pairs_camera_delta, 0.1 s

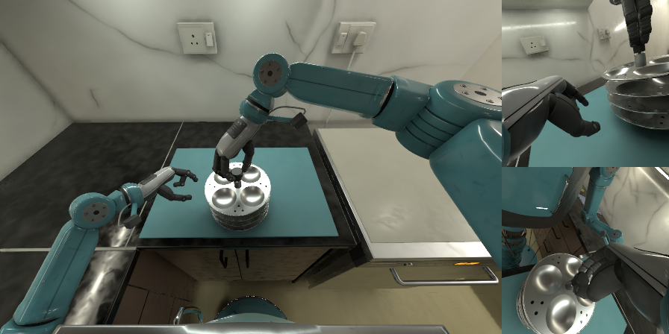R -34 12 419, 1 67 74, -84 41 -36, 24, tips 15 27 124, 24 66 125, 6 67 125. L -186 64 516, 58 36 73, -24 93 -27, 25, tips 16 -19 125, 16 -74 126, 6 -43 74. Base. Head 0 48. Camera 510, 0 -67 -74

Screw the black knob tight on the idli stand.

R: position x=+0 y=+0 z=+0 rotation rx=+0.0 ry=+16.7 rz=+19.3 grip=-15 thumb thumb_x=+3 thumb_y=+21 thumb_z=-7 index index_x=-2 index_y=-11 index_z=-3 middle middle_x=+0 middle_y=-11 middle_z=-4 | L: position x=+0 y=+0 z=+0 grip=-1 thumb thumb_x=+0 thumb_y=+0 thumb_z=+0 index index_x=+0 index_y=+0 index_z=+0 middle middle_x=+0 middle_y=-1 middle_z=+0
